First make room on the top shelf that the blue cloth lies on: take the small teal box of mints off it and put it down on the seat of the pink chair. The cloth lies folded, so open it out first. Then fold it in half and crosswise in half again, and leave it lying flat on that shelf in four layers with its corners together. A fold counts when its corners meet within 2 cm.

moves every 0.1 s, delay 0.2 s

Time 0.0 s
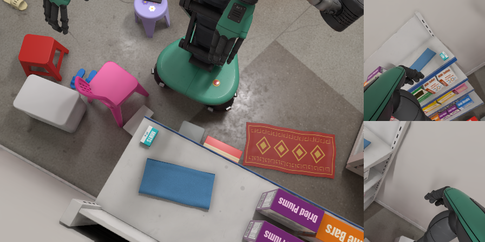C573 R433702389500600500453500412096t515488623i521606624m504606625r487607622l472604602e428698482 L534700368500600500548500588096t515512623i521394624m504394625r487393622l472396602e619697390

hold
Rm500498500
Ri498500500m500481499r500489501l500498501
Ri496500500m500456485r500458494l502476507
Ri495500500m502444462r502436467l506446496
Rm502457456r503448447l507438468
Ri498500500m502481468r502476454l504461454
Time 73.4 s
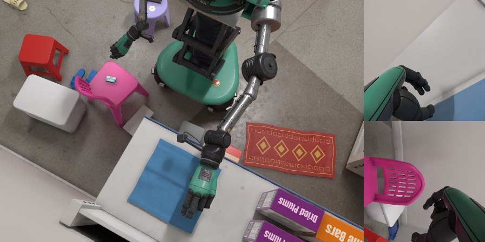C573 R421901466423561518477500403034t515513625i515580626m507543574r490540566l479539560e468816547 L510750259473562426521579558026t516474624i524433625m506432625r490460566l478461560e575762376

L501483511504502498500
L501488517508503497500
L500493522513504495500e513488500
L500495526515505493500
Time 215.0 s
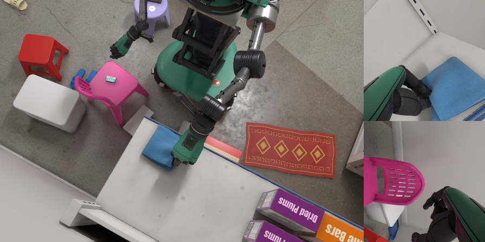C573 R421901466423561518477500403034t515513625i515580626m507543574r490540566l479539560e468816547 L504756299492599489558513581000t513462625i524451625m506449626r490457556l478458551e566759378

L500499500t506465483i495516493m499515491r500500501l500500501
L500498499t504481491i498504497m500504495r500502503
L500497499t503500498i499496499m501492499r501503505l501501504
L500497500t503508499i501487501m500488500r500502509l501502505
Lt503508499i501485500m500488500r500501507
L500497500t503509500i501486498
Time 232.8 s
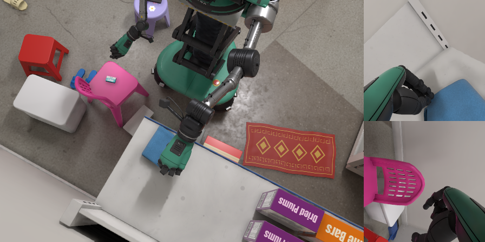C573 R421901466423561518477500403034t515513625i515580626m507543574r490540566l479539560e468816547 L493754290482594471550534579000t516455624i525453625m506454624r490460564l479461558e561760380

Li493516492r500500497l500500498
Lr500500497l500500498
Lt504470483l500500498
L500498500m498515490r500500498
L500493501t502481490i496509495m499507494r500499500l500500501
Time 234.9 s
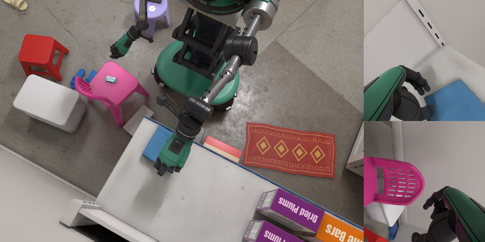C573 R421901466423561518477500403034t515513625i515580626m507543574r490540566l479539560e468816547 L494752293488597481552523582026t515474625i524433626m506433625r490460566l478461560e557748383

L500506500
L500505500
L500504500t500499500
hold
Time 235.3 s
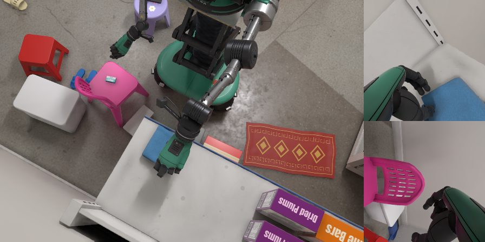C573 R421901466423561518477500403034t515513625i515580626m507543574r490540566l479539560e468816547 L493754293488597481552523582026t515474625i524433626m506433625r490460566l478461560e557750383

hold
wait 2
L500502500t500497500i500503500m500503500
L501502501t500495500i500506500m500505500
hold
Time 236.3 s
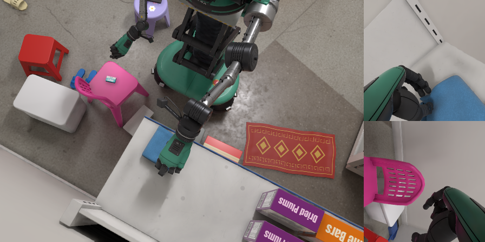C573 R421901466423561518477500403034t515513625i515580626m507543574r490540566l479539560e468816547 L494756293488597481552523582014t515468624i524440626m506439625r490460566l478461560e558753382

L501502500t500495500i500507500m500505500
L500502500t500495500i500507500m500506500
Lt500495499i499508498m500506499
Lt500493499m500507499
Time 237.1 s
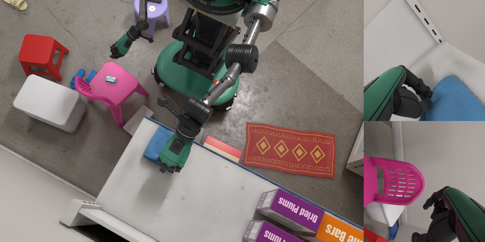C573 R421901466423561518477500403034t515513625i515580626m507543574r490540566l479539560e468816547 L494756294488597481552523582002t514465625i525449626m507447627r490460566l478461560e558755381

Lt506461481i494519491m498519488
Lr500500497
Li496519491m496518489r500500497l501499497
hold
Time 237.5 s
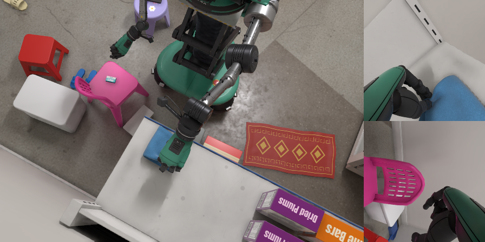C573 R421901466423561518477500403034t515513625i515580626m507543574r490540566l479539560e468816547 L494756294488597481552523582000t514463625i522450626m508448626r490460564l479461558e558755381

L501502499r500500497
Lr500500497l500500498
Ll500500498
Lr500499497l500500498
Ll500499498
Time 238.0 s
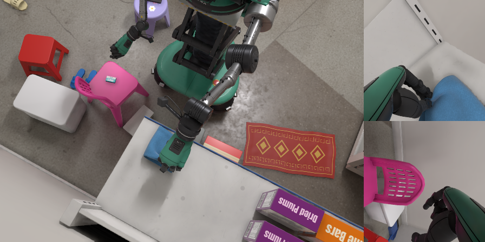C573 R421901466423561518477500403034t515513625i515580626m507543574r490540566l479539560e468816547 L494756294488597481552523582000t514462625i524451625m507447626r490460559l479460554e559755381

L500498499
L501493498r500499499
L502489497499500501500l500499499
L503486497497500502500r499499499
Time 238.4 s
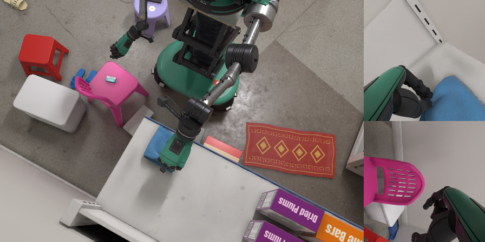C573 R421901466423561518477500403034t515513625i515580626m507543574r490540566l479539560e468816547 L494755294488597481552523582000t514462625i524451625m507447626r490459557l479459552e558754381

L504485497496500502500r499499499
L504485496496500503500r499498499
L502489497497500502500
L501495499498500501500
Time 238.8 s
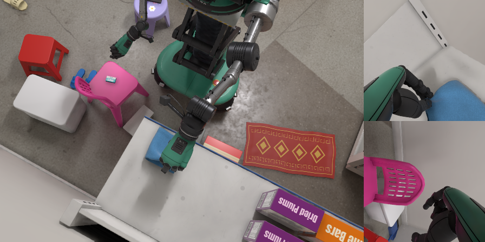C573 R421901466423561518477500403034t515513625i515580626m507543574r490540566l479539560e468816547 L495749292486596477552527581000t514462625i524451625m507447626r490458556l478459551e559751382

hold
hold
L505504497502500499500
L509509495503500498500
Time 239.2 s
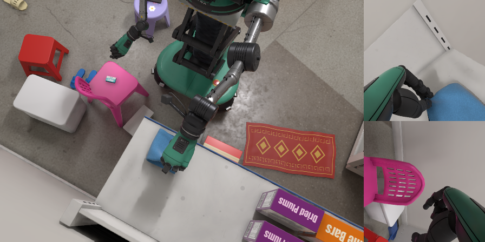C573 R421901466423561518477500403034t515513625i515580626m507543574r490540566l479539560e468816547 L496748291484595475551530581000t514462625i524451625m507447626r490457556l478459551e560752381

L508510496
L506511497502500499500
L504511498502500499500
L503510499502500499500
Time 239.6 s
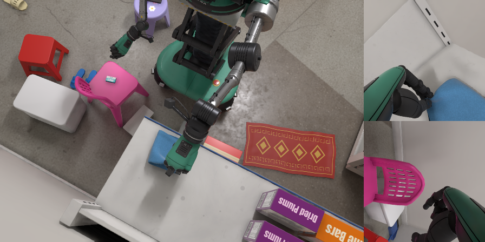C573 R421901466423561518477500403034t515513625i515580626m507543574r490540566l479539560e468816547 L499751290486596478552527581000t514462625i524451625m507447626r490457556l478459551e560751381

L502507500
hold
hold
L500500500
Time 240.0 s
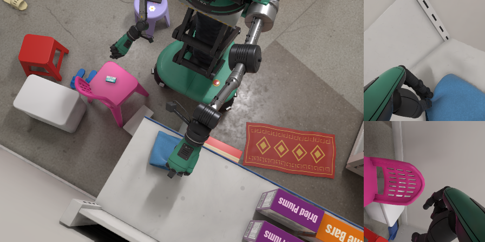C573 R421901466423561518477500403034t515513625i515580626m507543574r490540566l479539560e468816547 L500755289487597480552524582000t514462625i524451625m507447626r490457556l478459551e561753380

hold
L501500502501502499500
L503499504501504499500
L504499505502504499500
L505499505502504498500
L504498505502505498500
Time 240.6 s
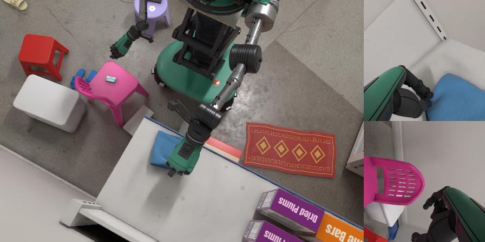C573 R421901466423561518477500403034t515513625i515580626m507543574r490540566l479539560e468816547 L501755291487598482556522580000t514462625i524451625m507447626r490457556l478459551e561753380

L504499504502505499500
hold
L501500501
hold
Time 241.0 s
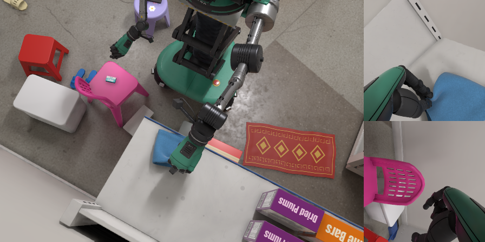C573 R421901466423561518477500403034t515513625i515580626m507543574r490540566l479539560e468816547 L502754292488598485561519577000t514462625i524451625m507447626r490457556l478459551e562752380

hold
L499500498499498500500
L498500495498495501500
L497500493497493502500
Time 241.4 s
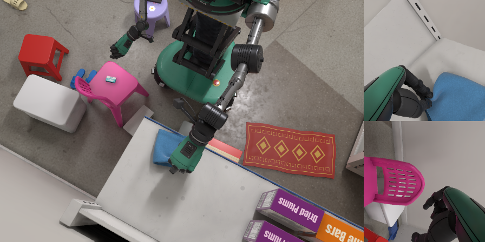C573 R421901466423561518477500403034t515513625i515580626m507543574r490540566l479539560e468816547 L502754292488598485560519577000t514462625i524451625m507447626r490457556l478459551e562752380

L497501492496492502500
L497501492496492502500
L497501492496492502500
L498501493497493502500
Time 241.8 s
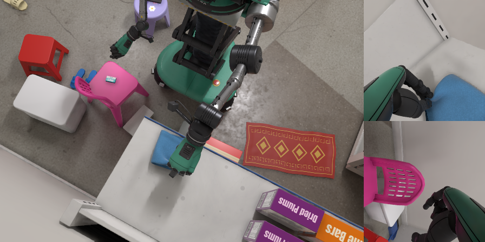C573 R421901466423561518477500403034t515513625i515580626m507543574r490540566l479539560e468816547 L501755289488597479551524582000t514462625i524451625m507447626r490457556l478459551e562754380

L498501495498495501500
L499500497498497501500
hold
L500501499
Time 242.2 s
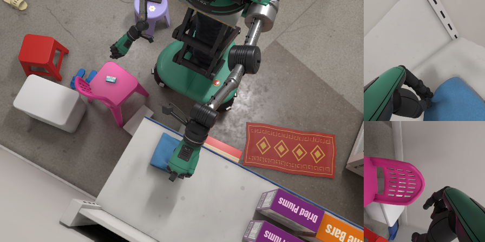C573 R421901466423561518477500403034t515513625i515580626m507543574r490540566l479539560e468816547 L500755287487596474543529585000t514462625i524451625m507447626r490457556l478459551e561755380

hold
hold
L500499501t506464482i494517492
L501498501t504474488i496510495m498511492r500501502l500501501
L501497501t502494496i499495499m499497497r500501503l501502506
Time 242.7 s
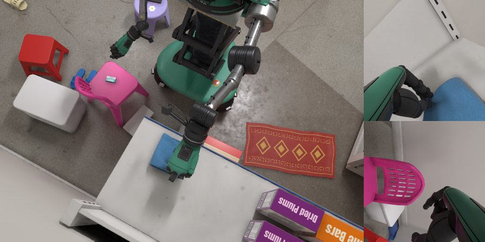C573 R421901466423561518477500403034t515513625i515580626m507543574r490540566l479539560e468816547 L500755286487596473543530585000t514462625i524451625m507447626r490457556l478459551e561756380

L501496501t501509500i501486501m500488499r500502508l501502505
L500495501t502512500i500484499m501488499r500501505
L501494501t502514501i500485499m500489500l500500502
L502489502t501507500i499493499m500496500r500500502l500500502
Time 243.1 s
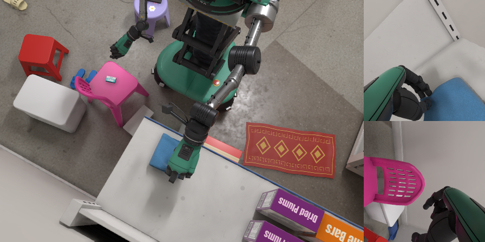C573 R421901466423561518477500403034t515513625i515580626m507543574r490540566l479539560e468816547 L500753287487596473543530585014t515467624i524439626m506437625r490459562l479461556e561755380

L504483502501500500500t500502500i500499500
L506481504502500499500i500502501r500500502l500500502
L510483507503500498500m500501500r500500502
L517488510506501497500t500499500l501500502
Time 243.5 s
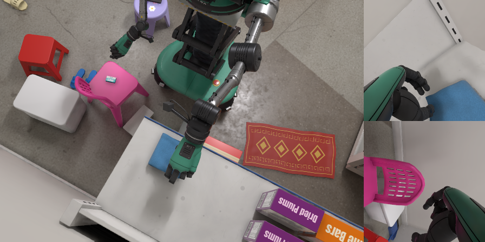C573 R421901466423561518477500403034t515513625i515580626m507543574r490540566l479539560e468816547 L501748287487596474543529586026t515474624i523432625m506433625r490459564l478461558e560751381

L524492511509501496500r500501501
L527495513510501495500r500501501
L526496514510502495500
L522496512509502495500
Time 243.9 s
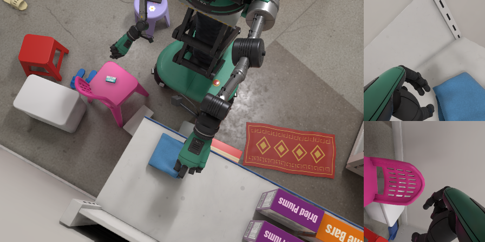C573 R421901466423561518477500403034t515513625i515580626m507543574r490540566l479539560e468816547 L509744292492598484545518588024t515473624i524434626m506434625r490459566l479461560e562745382

L516497509507501496500
L509499506504500498500
hold
hold
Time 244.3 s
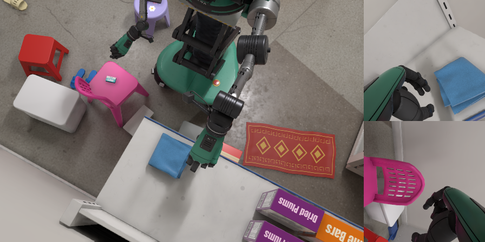C573 R421901466423561518477500403034t515513625i515580626m507543574r490540566l479539560e468816547 L518743297498600495547505588024t515473624i524434626m506434625r490460566l479461560e565741382

hold
L499501501501497500500t500499501i500502500m500502501
L499504502502493500500t500498500m500501500
L498506503502489499500t501488497i499507498m500505498r500500498l500500498
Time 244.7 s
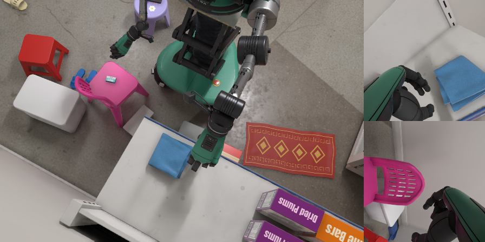C573 R421901466423561518477500403034t515513625i515580626m507543574r490540566l479539560e468816547 L518743297498600496547505588024t515473624i524434626m506434625r490460566l479461560e565741382

L498509503503486499500t500497499i500502499m500502499r501500500l500500499
L497509503503484499500t500501500i500499500m500500501r501500500l500501500
L497510504503484499500t499505502r500500501l500500501
L497510505503484499500m500499501
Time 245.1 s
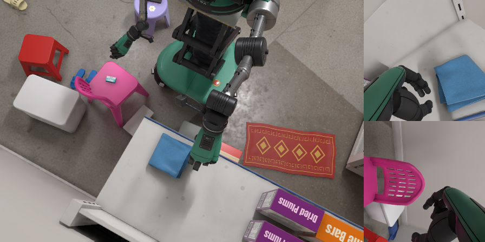C573 R421901466423561518477500403034t515513625i515580626m507543574r490540566l479539560e468816547 L517746298499600500528500596015t516468623i523438625m506437625r491460566l479461559e563744382

L498510504504483499500
L498509503503484499500
L498507504503486499500
L499506503502490499500
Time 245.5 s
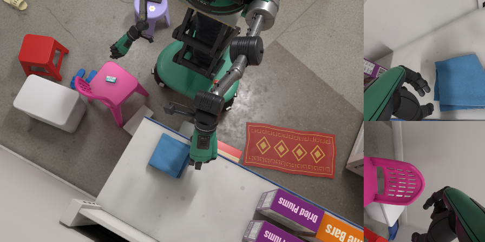C573 R421901466423561518477500403034t515513625i515580626m507543574r490540566l479539560e468816547 L516750300500600504506496600020t515471625i523436625m506436626r490460566l479461560e560744383

L499504502501493500500
L500503501501496500500
hold
hold
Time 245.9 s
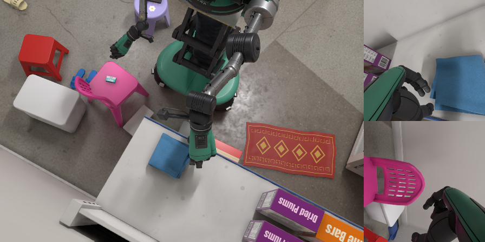C573 R421901466423561518477500403034t515513625i515580626m507543574r490540566l479539560e468816547 L516753301500600507492493599020t515471625i523436625m506436626r490460566l479461560e557742385

hold
hold
L499502500499500500500
L499504501
L499505501499500500500
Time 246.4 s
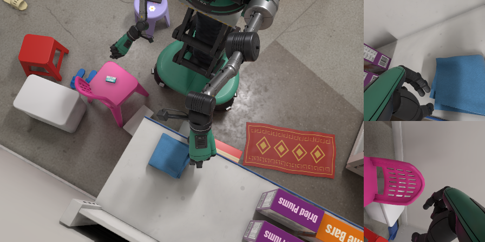C573 R421901466423561518477500403034t515513625i515580626m507543574r490540566l479539560e468816547 L516753301500600507492493599020t515471625i523436625m506436626r490460566l479461560e557743385

L500505501499500500500
L500505502499500500500
L500505502499500500500e507509494
L500505501
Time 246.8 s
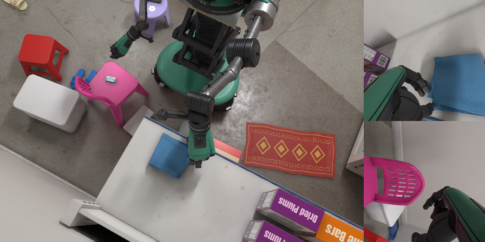C573 R421901466423561518477500403034t515513625i515580626m507543574r490540566l479539560e468816547 L515755302500600505492495600020t515471625i523436625m506436626r490460566l479461560e559749382

L500505500
L500506500
L500506500
hold
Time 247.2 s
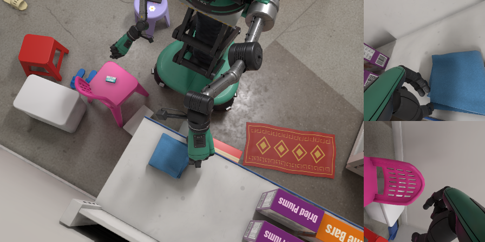C573 R421901466423561518477500403034t515513625i515580626m507543574r490540566l479539560e468816547 L515758302500600504492496600020t515471625i523436625m506436626r490460566l479461560e561751381

L500499500
hold
Li501500501
hold
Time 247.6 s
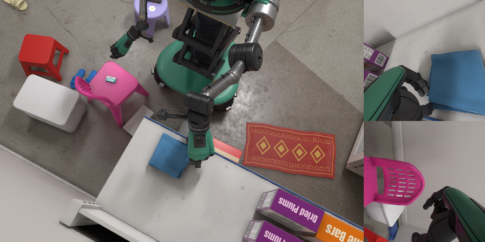C573 R421901466423561518477500403034t515513625i515580626m507543574r490540566l479539560e468816547 L515758302500600504492496600020t515470625i523436625m506436626r490460566l479461560e561752381

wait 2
L500500501t500494500i500506500m500506500
L500501502i500507500
L500501503t500494500i499507500m500506500
L500501503t501494498i499505498m500504498
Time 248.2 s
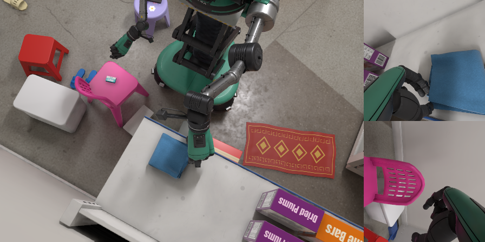C573 R421901466423561518477500403034t515513625i515580626m507543574r490540566l479539560e468816547 L515758302500600504492496600015t515468625i524438626m506438626r490460566l479461560e561752381

L500501502t502481493i498511496m499509496r500500498l500500498
L500501502t503473488i497515494m499513493r500500497l501500497
Lt502478491i498512496m499510496
Lt503484493m500505498r500500497l501499497
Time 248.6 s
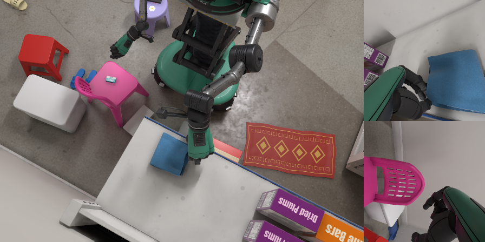C573 R421901466423561518477500403034t515513625i515580626m507543574r490540566l479539560e468816547 L515758303500600504492496600000t515459622i524445625m506447623r490460565l478461559e561753380

Lt502489495i498510496m500503499r500500497
Lt501495498i498505498m500503499l500500498
Lt501498500i499503499m500501500r500500497l500500498
Lt501501501i499502500m500500501l500500498
Lt501502501i500501500m500499501r500499497l500499498
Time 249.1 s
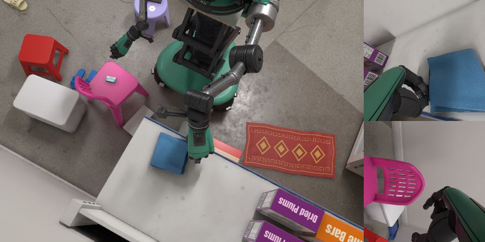C573 R421901466423561518477500403034t515513625i515580626m507543574r490540566l479539560e468816547 L515758303500600504492496600000t515453621i524449624m506448623r490460561l479460555e562754380

Lt501503501r500499499
L500499500t500505502i500498500m500497501r500500501l500500501
L500498500t500510502i501493500m501493501r500500504l501502503
L500497500t500513502i501490501m501490501l500501505
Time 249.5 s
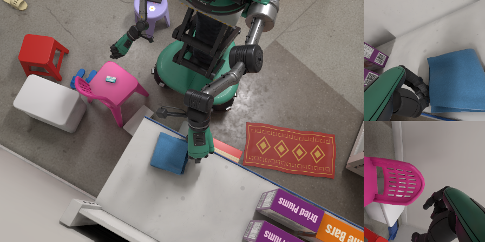C573 R421901466423561518477500403034t515513625i515580626m507543574r490540566l479539560e468816547 L515758303500600504492496600000t515456622i524448625m506447624r490459559l479459553e562753380

L501495500i500490501r500500506
L502493500l500500503
L502492499i499498500r500500502
L502491499t500501500r500500501l500500502
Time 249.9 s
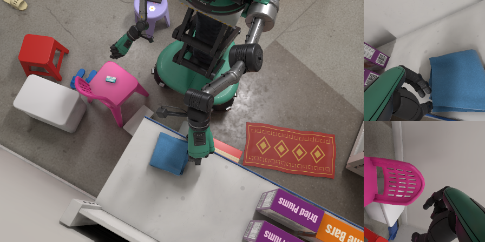C573 R421901466423561518477500403034t515513625i515580626m507543574r490540566l479539560e468816547 L515756303500600505492495600016t515468624i524437626m507437625r490460565l478461558e561752381

L502491499l500500501
L502492499
L502493499
hold
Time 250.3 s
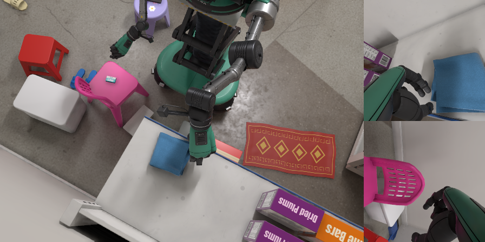C573 R421901466423561518477500403034t515513625i515580626m507543574r490540566l479539560e468816547 L516753303500600505492495600017t515469624i523437626m507437625r490460566l478461559e561749381

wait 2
Li500499500
Lt500505501i500493501m499503498
Lt499518503i498480503m498514486
Lt500532501i496468501m499518468
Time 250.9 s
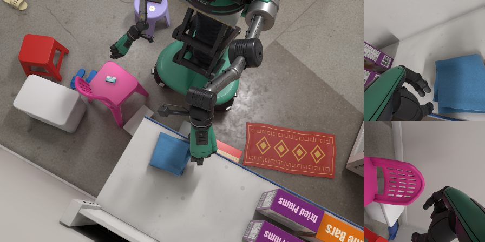C573 R421901466423561518477500403034t515513625i515580626m507543574r490540566l479539560e468816547 L516752303500600504492496600017t515469624i523437626m507437625r490460566l478461559e560747382

Lt500536498i493466497m501516458
Lt501527496i495477495m501506465
Li496489497m501500482
Li498496498m500500493
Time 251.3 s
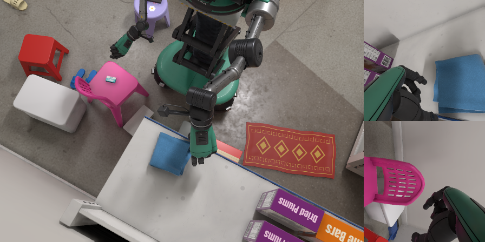C573 R421901466423561518477500403034t515513625i515580626m507543574r490540566l479539560e468816547 L516752303500600504492496600059t515503625i518401626m506457587r490460566l478461559e560747382

Lm500500497
hold
Lm500500499
Lt500494502i500506502
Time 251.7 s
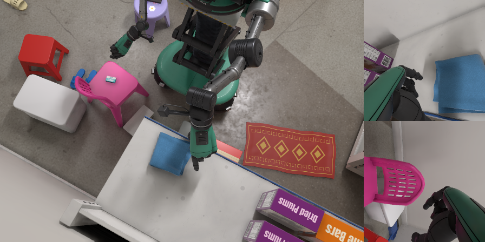C573 R421901466423561518477500403034t515513625i515580626m507543574r490540566l479539560e468816547 L516752303500600504492496600071t515512623i516394623m506456574r490460566l478461559e560747382

L500499500500503500500t500489501i500514502
L499500501499507500500t500488501i500518502
L500500501498511500500t500489500
L501501501498514501500t500490500i500511500
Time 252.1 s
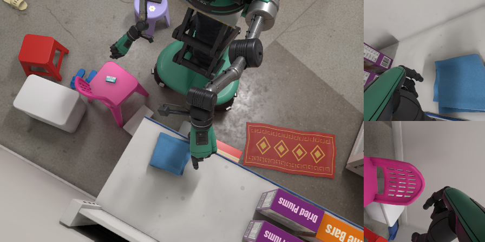C573 R421901466423561518477500403034t515513625i515580626m507543574r490540566l479539560e468816547 L516752303500600504495496600059t515504625i516404625m506456574r490460566l478461559e560747382

L500501501499517501500t500488500i500511500
L500501501499518501500t500488500i500511500
L499500501498518501500t500489500i500511500
L500500501498518501500t500490500i500512500
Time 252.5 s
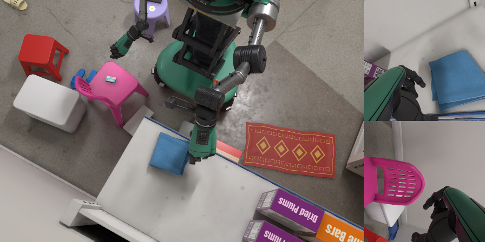C573 R421901466423561518477500403034t515513625i515580626m507543574r490540566l479539560e468816547 L516752303500600502517498599038t515491625i516420626m506457574r490460566l478461559e565752379

L500501501498518501500t500491500i500511500
L500501500498518501500t500491500i500506500
L500501500498517501500
L500501501498515501500t500493499i500509498m500500499
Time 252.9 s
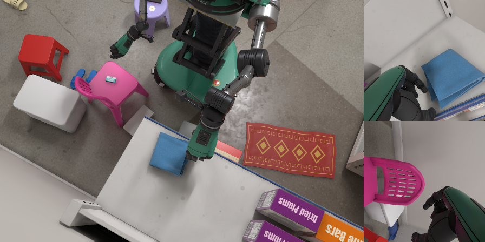C573 R421901466423561518477500403034t515513625i515580626m507543574r490540566l479539560e468816547 L516752303499600499542502591019t515479625i516433626m506457574r490460566l478461559e568756378

L500500501499512500500t499499500i499502500m500500501
L500499501499509500500t500498499i500502499m500500501
Lt501488497i502509497m500500499r500500498l501500499
L500500500t500498500i500498500m500500499r499500500l501500500
